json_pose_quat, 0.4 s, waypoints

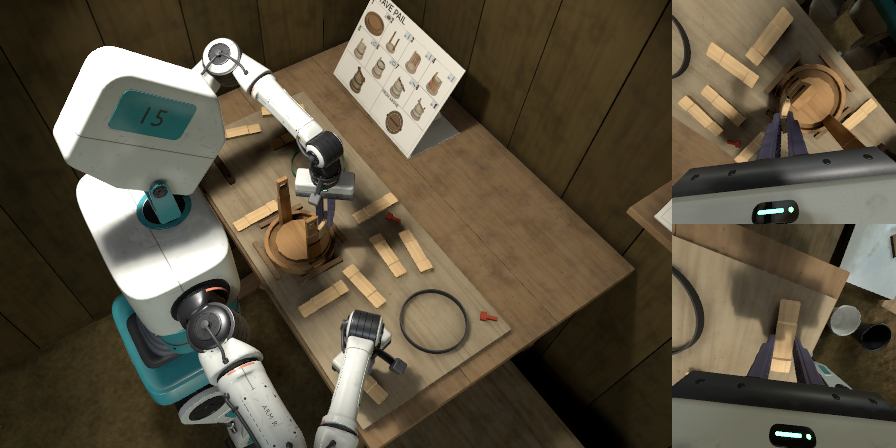R 286 -362 26, 0 0 -100, -98 -20 0, 32. L 407 -26 134, 0 1 -100, -79 61 1, 11. Base. Camera 2 -705 1299, 30 47 -83, 84 -54 0
{"right": {"position": [0.286, -0.362, 0.026], "rotation": [0.002, 0.774, -0.633, 0.000], "gripper": 0.032}, "left": {"position": [0.407, -0.026, 0.134], "rotation": [0.001, 0.440, -0.898, -0.004], "gripper": 0.011}, "base": [0.000, 0.000, 0.000]}

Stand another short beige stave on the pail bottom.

{"right": {"position": [0.286, -0.362, 0.040], "rotation": [0.000, 0.774, -0.633, -0.006], "gripper": 0.000}, "left": {"position": [0.408, -0.026, 0.132], "rotation": [0.004, 0.437, -0.900, 0.000], "gripper": 0.025}}
